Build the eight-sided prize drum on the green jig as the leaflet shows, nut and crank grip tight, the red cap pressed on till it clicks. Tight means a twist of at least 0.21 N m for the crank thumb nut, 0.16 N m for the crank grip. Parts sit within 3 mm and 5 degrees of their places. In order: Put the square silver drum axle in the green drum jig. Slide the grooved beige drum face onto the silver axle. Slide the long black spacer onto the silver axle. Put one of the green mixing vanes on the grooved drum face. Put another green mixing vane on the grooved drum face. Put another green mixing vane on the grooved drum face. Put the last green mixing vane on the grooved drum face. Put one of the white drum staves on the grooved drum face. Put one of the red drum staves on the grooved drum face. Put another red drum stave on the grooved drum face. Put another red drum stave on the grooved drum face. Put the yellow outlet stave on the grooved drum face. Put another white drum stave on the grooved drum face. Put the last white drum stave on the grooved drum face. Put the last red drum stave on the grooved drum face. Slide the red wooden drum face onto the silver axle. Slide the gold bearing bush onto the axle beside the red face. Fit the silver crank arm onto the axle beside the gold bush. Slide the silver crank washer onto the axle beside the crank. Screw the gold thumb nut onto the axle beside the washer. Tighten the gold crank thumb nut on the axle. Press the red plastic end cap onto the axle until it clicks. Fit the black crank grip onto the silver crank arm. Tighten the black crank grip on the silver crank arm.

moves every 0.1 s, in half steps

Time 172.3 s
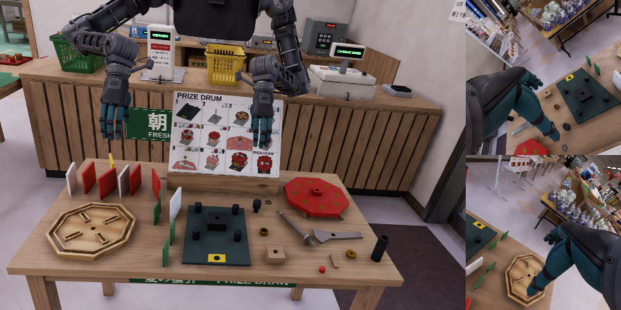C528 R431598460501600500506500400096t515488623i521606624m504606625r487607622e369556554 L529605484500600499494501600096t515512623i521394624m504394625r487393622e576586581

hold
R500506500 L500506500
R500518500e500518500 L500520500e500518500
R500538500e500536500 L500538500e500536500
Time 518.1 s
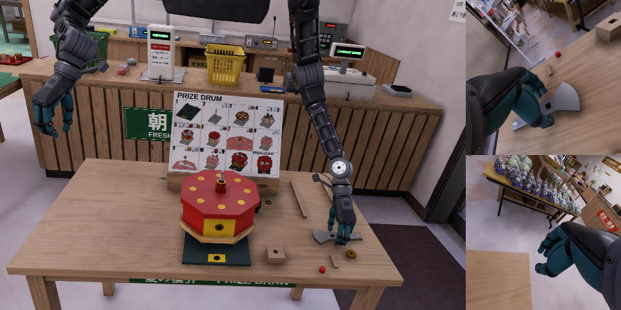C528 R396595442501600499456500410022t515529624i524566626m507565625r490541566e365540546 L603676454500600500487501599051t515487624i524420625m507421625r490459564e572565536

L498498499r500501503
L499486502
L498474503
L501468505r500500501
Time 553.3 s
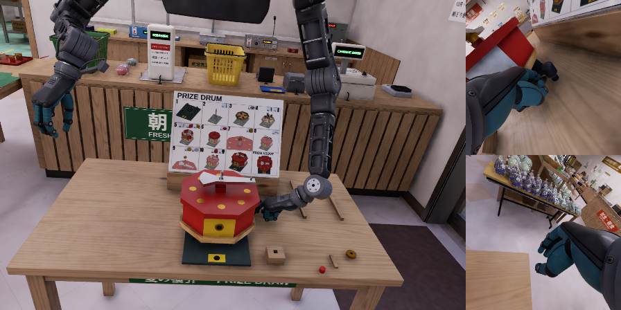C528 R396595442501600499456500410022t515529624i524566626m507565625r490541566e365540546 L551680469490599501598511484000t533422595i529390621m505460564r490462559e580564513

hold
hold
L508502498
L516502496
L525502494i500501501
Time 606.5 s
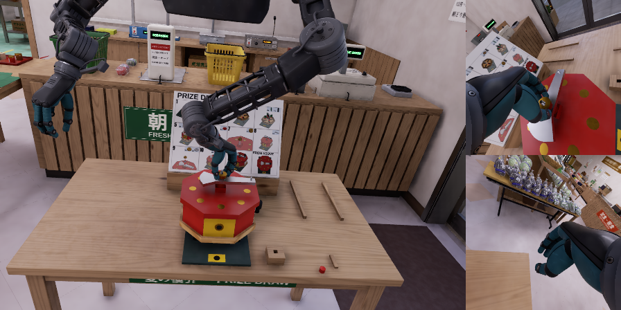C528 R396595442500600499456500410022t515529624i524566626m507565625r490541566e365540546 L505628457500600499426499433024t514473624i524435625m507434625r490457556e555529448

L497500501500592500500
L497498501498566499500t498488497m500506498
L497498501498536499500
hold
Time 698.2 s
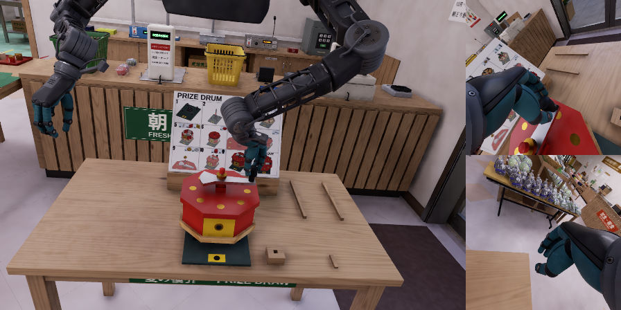C528 R396595442501600499456500410022t515529624i524566626m507565625r490541566e365540546 L528622458501600499456499410036t515478624i524428626m506428626r490460566e583528456

L501500498500382500500
L502502501502382501500
L502500501499382502500e579490558
L502500501499382502500
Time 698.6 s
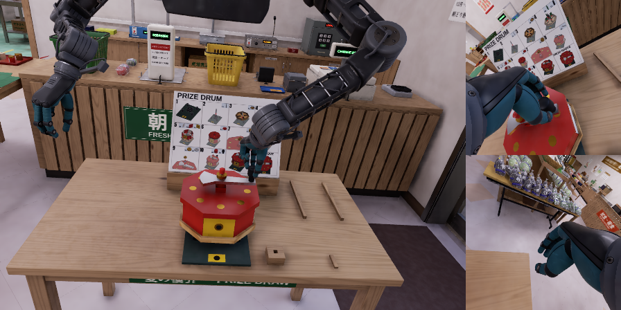C528 R396595442501600499456500410022t515529624i524566626m507565625r490541566e365540546 L528622459501600500537499407036t515478624i524428626m506428626r490460566e598528466

L502500501499382502500
L501500503499382502500
L501500503499386502500e564474565
L499500502499398502500
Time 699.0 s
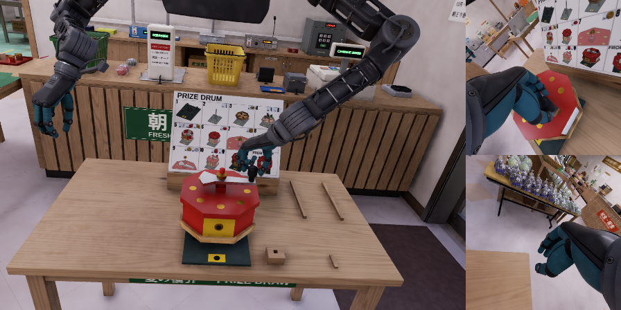C528 R396596442501600499456500410022t515529624i524566626m507565625r490541566e365540546 L528622459501600500593499463036t515478624i524428626m506428626r490460566e612524480

L499500502497412501500
L498498503497428501500
L498498503499440502500
L498498503499448502500
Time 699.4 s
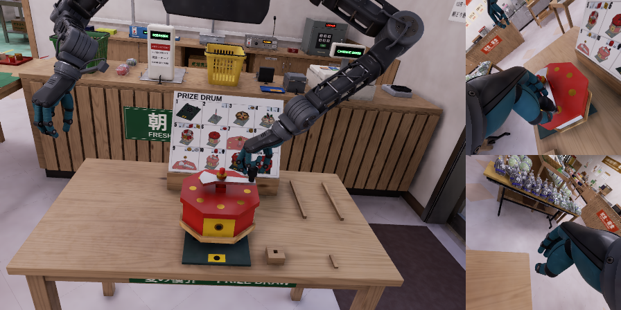C528 R396595442501600499456500410022t515529624i524566626m507565625r490541566e365540546 L528622459501600500600499507036t515478624i524428626m506428626r490460566e617521488

L498500503499452502500
L498500503499452502500
L499500502500448500500
L500500500500442500500
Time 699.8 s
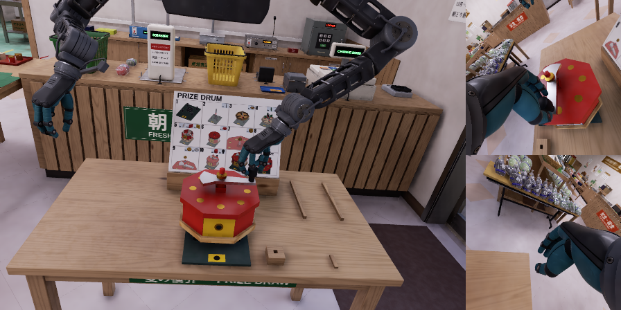C528 R396595442501600499456500410022t515529624i524566626m507565625r490541566e365540546 L528622459501600500589499545036t515478624i524428626m506428626r490460566e619525498

L498502499500434500500
L498500499500424500500
L498500499498410499500
L500500500498396499500e455572589
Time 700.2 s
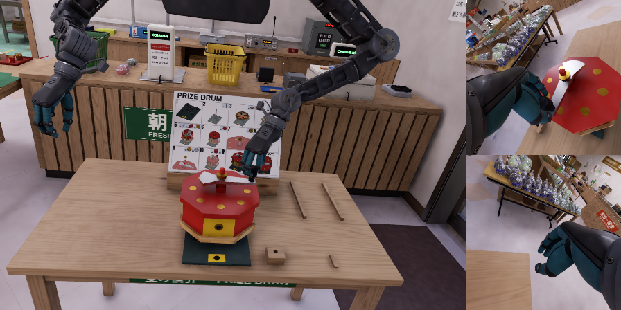C528 R396595442501600499456500410022t515529624i524566626m507565625r490541566e365540546 L528622459500600500552500586036t515478624i524428626m506428626r490460566e617534513

L497500501498386499500t500496501i500506500m500506500
L498500499498382499500e409592583
L497500501499390497500t500495500i500507500m500506500
L499500502499416497500t500493500i500507500
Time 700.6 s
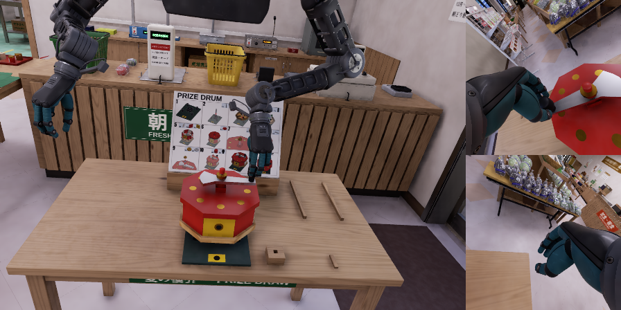C528 R396595442500600499456500410022t515529624i524566626m507565625r490541566e365540546 L528621459500600499477501597026t515474625i524434626m506433626r490460566e601551530

L498500503501446498500i499501499m500500499
L499502502501474498500t501499499i499503499m500502499
L499502502t501495498i499506498m500505498
Lt501492497i499509498m500507498r500500497
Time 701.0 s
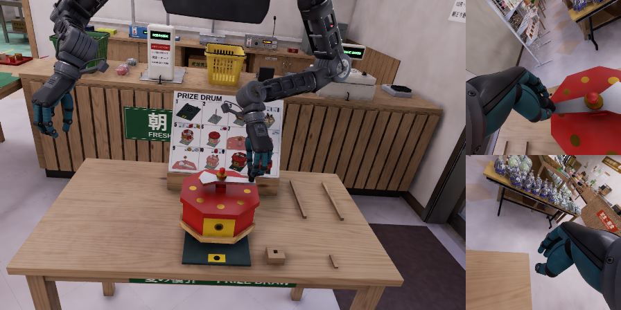C528 R396595442500600499456500410022t515529624i524566626m507565625r490541566e365540546 L528622459500600499461501592024t515472624i525434626m506433625r490460566e592556534

Lt501488497i498509498m500507498
Lr500500497
L499500502500516500500r500500497
L499500502500536500500r500500497e544474477
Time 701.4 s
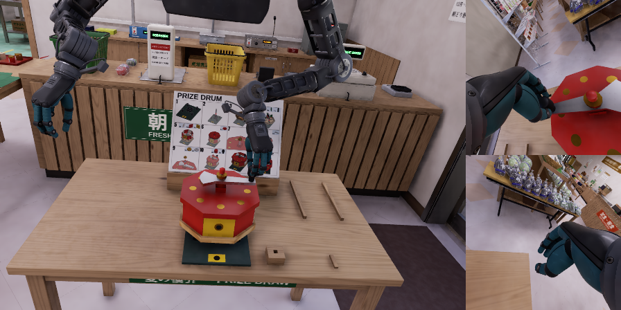C528 R396595442500600499456500410022t515529624i524566626m507565625r490541566e365540546 L528622459500600499467501594023t515472624i524435626m506434625r490460562e593556533

L501500503500568500500t501490497i499507498m500505498r500500497
L499500502502596501500t501489497i499508498r500500497
L501500503502614501500t501488497m500506498
L499500502502618501500r500499498
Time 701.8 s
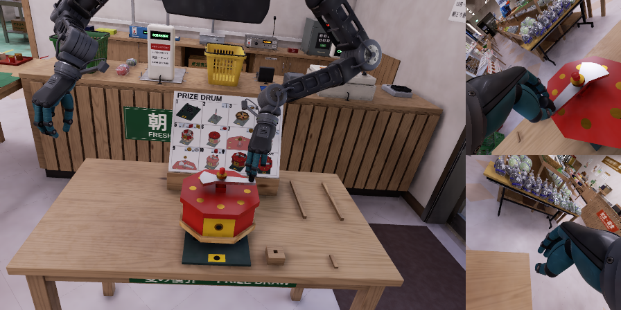C528 R396595442501600499456500410022t515529624i524566626m507565625r490541566e365540546 L528622459501600499532500595022t515472624i524435626m506434625r490460558e610543523

L499500502502610501500
L499500502501600503500
L499500502501586503500r500499499
L501500503501572503500t501490498m500505499
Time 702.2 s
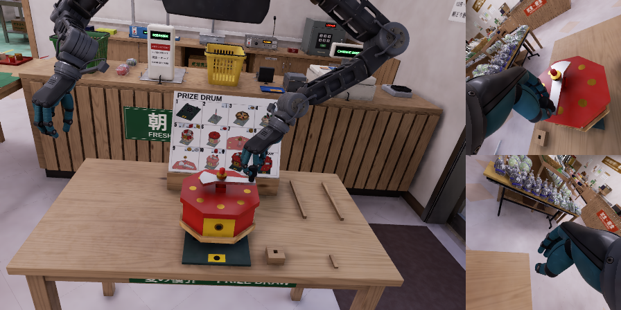C528 R396596442500600499456500410022t515529624i524566626m507565625r490541566e365540546 L528622459501600499584500555022t515472624i524435626m506434625r490458557e619529506

L500500500502562501500t500492498i499506498m500504499r500499499
L500500500502556501500i499506499r499499499
L500500500502552501500t501491498
L500500500500550500500t501490498
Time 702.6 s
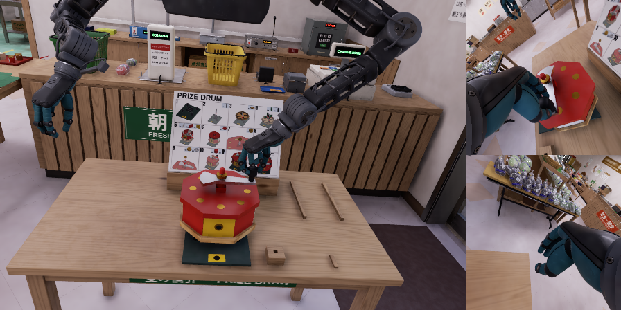C528 R396595442500600499456500410022t515529624i524566626m507565625r490541566e365540546 L528622459500600499598500519023t515473624i524435626m506434625r489457556e619522492

L502502501501552498500
L502502501501554498500
L500500500500564500500t500489497i499507497m500505498
L500500500500576500500t500488497i499508497
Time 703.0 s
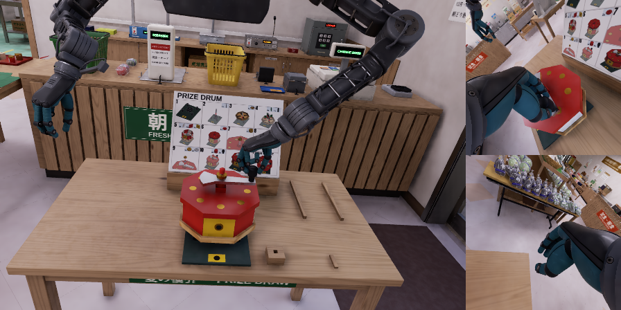C528 R396595442500600499456500410022t515529624i524566626m507565625r490541566e365540546 L528622459501600499599499485023t515472624i524435626m506434625r489457556e615520484

L500502500502592501500e458516445
L500500500502606501500t500492498i499506499m500504499
L498500499500616500500t500491498
L497500501500620500500t500490498i499507499m500505499e424518428
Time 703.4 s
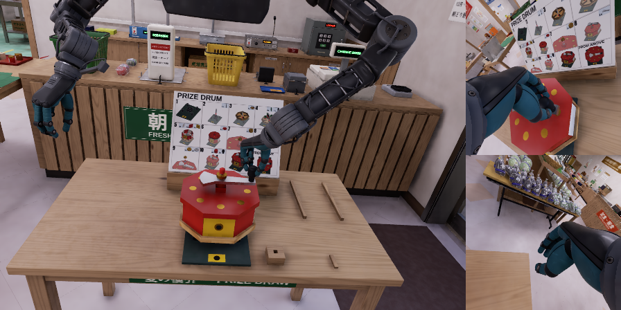C528 R396595442500600499456500410022t515529624i524566626m507565625r490541566e365540546 L528622459500600499565500424023t515472624i525435626m506434626r489457556e606524472

L497500501500620500500t501489497m500505498
L498502499498620499500t501487497
L497502501498620499500i498507498e418506442
L497502501499620497500t500488497
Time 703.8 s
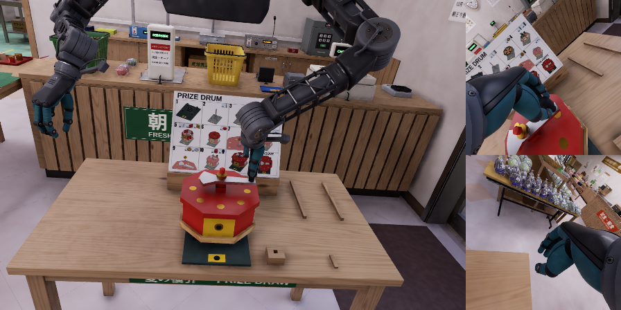C528 R396595442500600499456500410022t515529624i524566626m507565625r490541566e365540546 L528622459500600499487499401022t516473624i525436626m506435625r489457556e590526459

L497502501499620497500
L499502502498620499500e431490459
L500500500500618500500t495488496m500503499
L497500501500616500500t492488496
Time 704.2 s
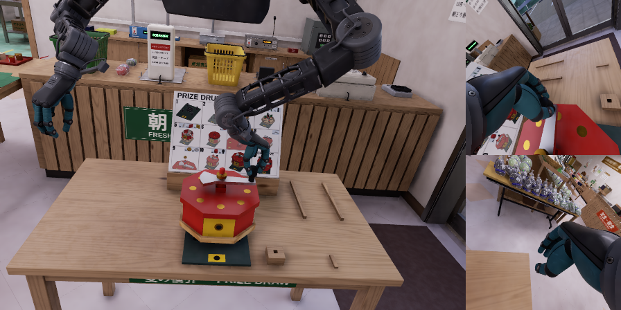C528 R396595442500600499456500410022t515529624i524566626m507565625r490541566e365540546 L528622458501600500413501451020t521471624i524437626m506435625r489457556e577524451

L495500504500598500500
L495500509499572502500t490490497i500505498m500506498
L495502509501540503500
hold
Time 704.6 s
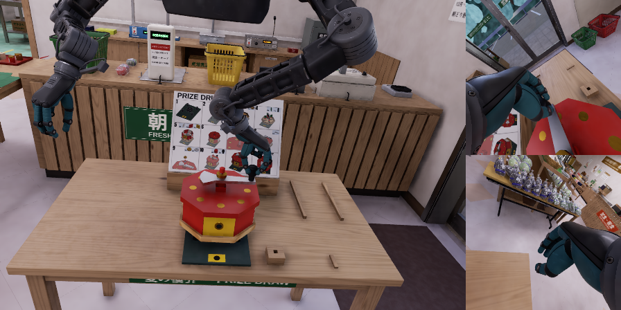C528 R396595442501600499456500410022t515529624i524566626m507565625r490541566e365540546 L528622457501600499400501492016t520469623i524441624m506434625r489457556e571522448

Li500501500m500507498
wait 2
Lt494496499i499500500m500505499
Lt499499500i500500499m500501500
Lt500502500i500498500m500498500
Lt499504500i501496500m500496500
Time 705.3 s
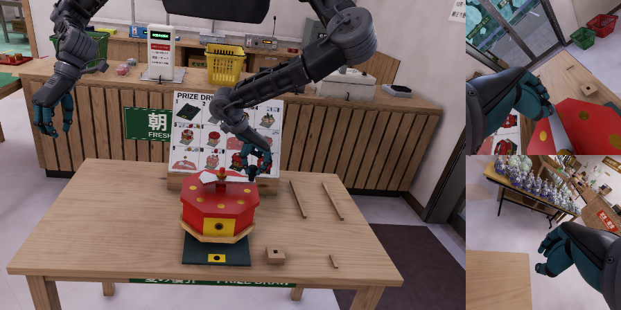C528 R396595442500600499456500410022t515529624i524566626m507565625r490541566e365540546 L528622458501600499400501493020t522470624i524438625m506432626r489457556e571522448

Lt497508500i500490500m500493499r500501502
Lt495509500i500490500r500501505
Lt495507501i499491501m500498500
Lt496503501i499497501r501501506
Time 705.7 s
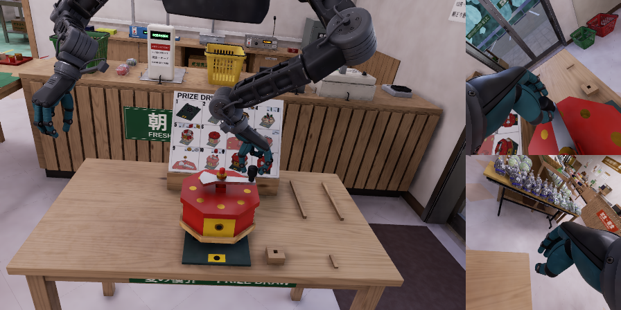C528 R396595442500600499456500410022t515529624i524566626m507565625r490541566e365540546 L528622459500600499400500492038t517479624i524427625m506426625r489458560e571522448

L499500502500494500500t498500500r501501505
L500500504500476500500t499499500r500501504
L500500504500450500500r500501503
L501500503500420500500
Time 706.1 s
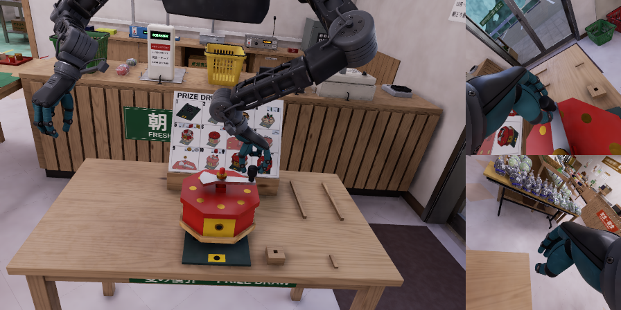C528 R396595442501600499456500410022t515529624i524566626m507565625r490541566e365540546 L527622459500600499405500469036t515479624i523427625m506427626r490460566e572523449

L500500500500398500500r500500501e542514523
L501500498500386500500
L501500498500384500500
L502500501500384500500e567506540
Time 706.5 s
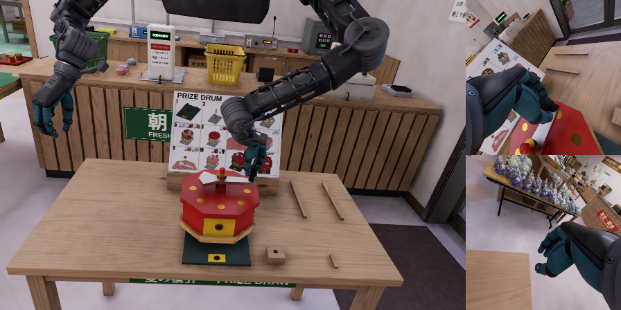C528 R396595442501600499456500410022t515529624i524566626m507565625r490541566e365540546 L528622459501600499455500411036t515479624i523427625m506427626r490460566e582526455

L502500501500384500500
L501500498500386500500
L503500499499396502500t500495500i500505500m500506500e570494550
L502500501499420502500
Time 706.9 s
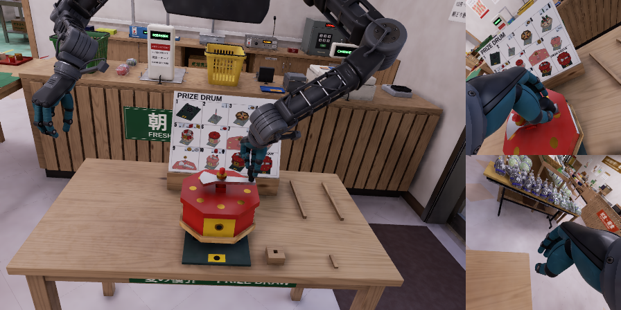C528 R396595442501600499456500410022t515529624i524566626m507565625r490541566e365540546 L528622459501600499522499402034t515478624i523429626m506428626r490460566e596526464

L500500500499448502500t500495500i500505500m500506500
L499500502501476503500t500495500i500505500m500506500
Lt500501500i500505500m500506500
Li500506500m500501500
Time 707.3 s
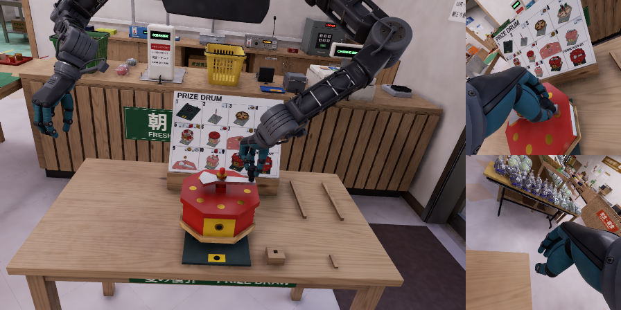C528 R396595442501600499456500410022t515529624i524566626m507565625r490541566e365540546 L528622459500600500544500410025t515476625i523435626m506436626r490460566e601525468

L500500500500510500500t500494498i500502499m500503498
L501500498500530500500t502480495i499506498m500507497r500500498
L499500497500550500500t503471491i499510496m500512495r500500497
L498500499500560500500i498512496m500513495r500500497
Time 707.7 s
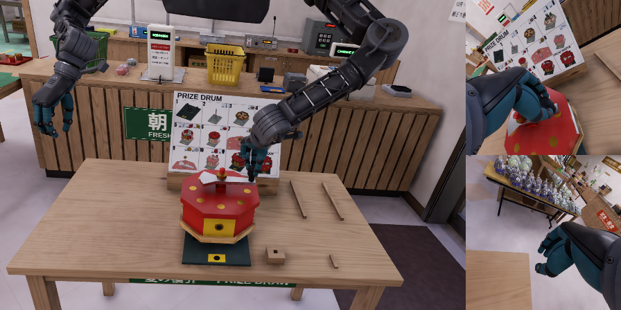C528 R396595442500600499456500410022t515529624i524566626m507565625r490541566e365540546 L528622459500600500522500402021t519472624i524435625m506437625r490460564e598526465

L499500502500560500500t500471490i498514495m500514494r500500497e457502466
L502500501498560499500t496471489i498515495r500500497
L502500501499552497500r500500497
L503500499501530498500t493471489r500500497
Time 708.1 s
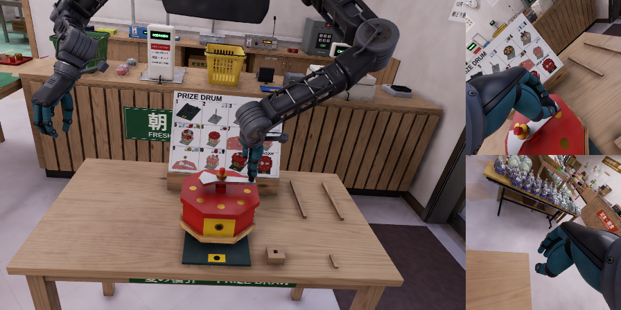C528 R396595442500600499456500410022t515529624i524566626m507565625r490541566e365540546 L527622459500600499484499401020t523472624i523435625m506438625r490460560e590526459

hold
L504500500500502500500t490471489r500499497
hold
Lt492475491i499513496m500510496
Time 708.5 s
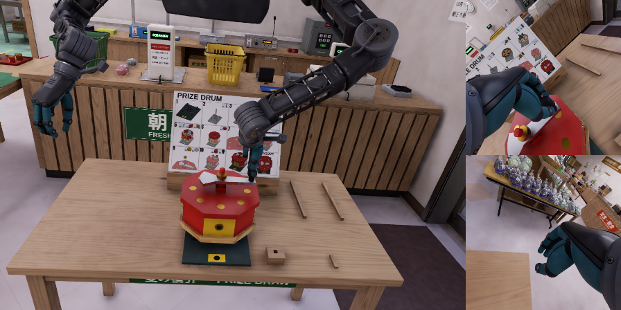C528 R396595442500600499456500410022t515529624i524566626m507565625r490541566e365540546 L527622459500600499483500401020t522472624i524435625m506438625r490459557e589527459

Lt496489497i499506498m500504498r500500501
Lt500501500i500499500m500499500r500501502
Lt500503500i500497500m500497500
Lt500504500i500495500m500495500
Lt497510500i500490500m500487500r500500503
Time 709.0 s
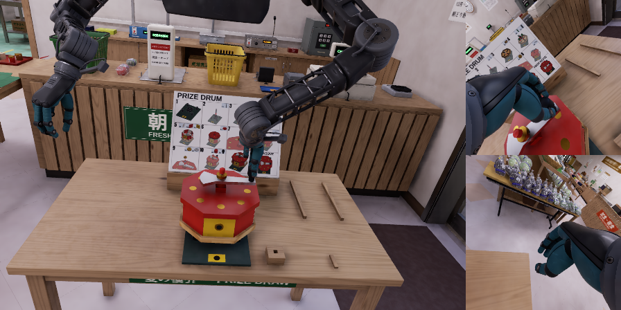C528 R396595442500600499456500410022t515529624i524566626m507565625r490541566e365540546 L528622459500600500483500402026t523475625i524433626m506435625r490460559e589526459

Lt495509500i500492500r500500505
Lt494505500i500496500m500493500r500500505
Lt496500500r500500504
Lt497499500
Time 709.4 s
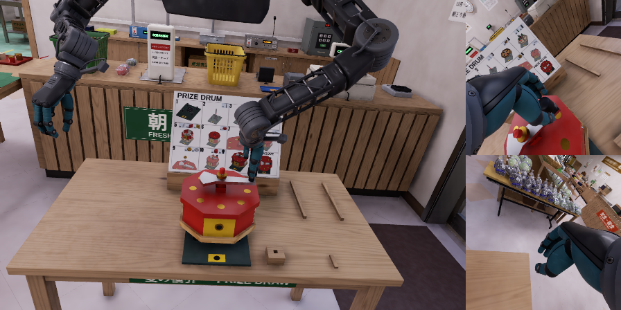C528 R396595442500600499456500410022t515529624i524566626m507565625r490541566e365540546 L528622459500600500483500402043t517483625i524425626m506424625r490460564e589526459

hold
Lr500500501
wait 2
L500486500t500509500i500490500m500491500
L500470500t500513500i500486500m500486500
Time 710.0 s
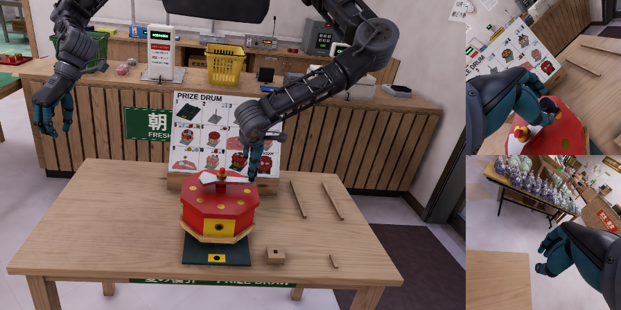C528 R396595442500600499456500410022t515529624i524566626m507565625r490541566e365540546 L528620459500600500483500402052t515487625i524419626m506419626r490460566e590526459

L503450495t500512500
L510442487500496500500
L526452467500484500500
L547472448500470500500e540468514
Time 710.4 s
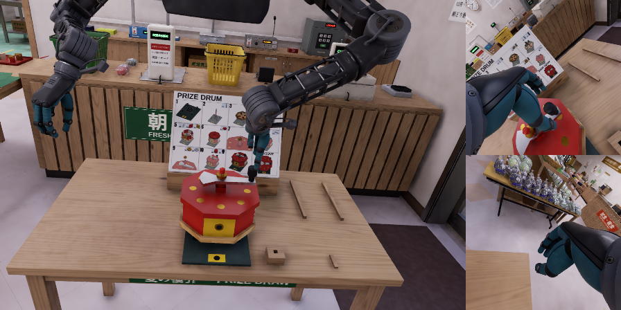C528 R396595442501600499456500410022t515529624i524566626m507565625r490541566e365540546 L531610455500600499490499401070t515496625i524411626m506410625r490460566e595521460

L557488434500454500500
L559496431500444500500
L562504430500440500500
L562508430500438500500
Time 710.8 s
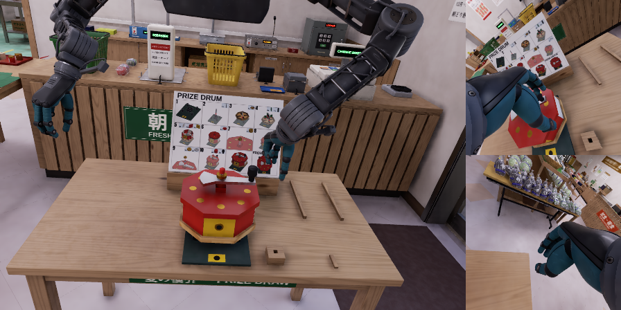C528 R396595442501600499456500410022t515529624i524566626m507565625r490541566e365540546 L544610441500600499528499404070t515496625i524411626m506410625r490460566e603517465

L562510430500438500500
L560512429500438500500
L559516431500440500500e513498513
L561522432498438499500e510500511
